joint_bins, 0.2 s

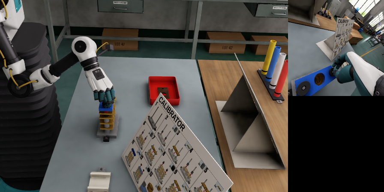R joints 14 18 111 -13 -102 50, 446 -394 973, 1 -1 -100, 56 -83 1, 2, tips 15 48 119, 25 65 126, 7 66 125, -10 40 61, -21 40 55. Torso joints 400. Base. Camera 499 -1346 1683, 8 81 -58, 100 -8 3

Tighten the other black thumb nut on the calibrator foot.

130 129 128 130 128 125 143 130 118 127 128 130 127 127 129 128 128 128 128 128 128 128 128 128 128 128
